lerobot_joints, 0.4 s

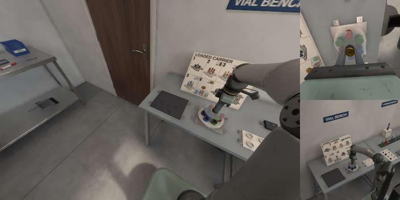R joints -12 14 -8 101 2 65 -84, 511 41 113, 0 0 -100, -100 4 0, 27. Torso joints 405. Base. Camera 2 191 557, 60 35 -72, 50 -86 0
{"j1.pos": -11.6, "j2.pos": 14.2, "j3.pos": -7.8, "j4.pos": 101.0, "j5.pos": 2.0, "j6.pos": 64.7, "j7.pos": -84.3, "grip.pos": 25, "t1.pos": 404.8, "forward.pos": 0.0, "left.pos": 0.0, "turn_left.pos": 0.0}

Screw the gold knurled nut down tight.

{"j1.pos": -14.4, "j2.pos": 14.2, "j3.pos": -11.1, "j4.pos": 101.1, "j5.pos": 2.8, "j6.pos": 64.8, "j7.pos": -57.9, "grip.pos": 16, "t1.pos": 404.8, "forward.pos": 0.0, "left.pos": -0.2, "turn_left.pos": 0.0}
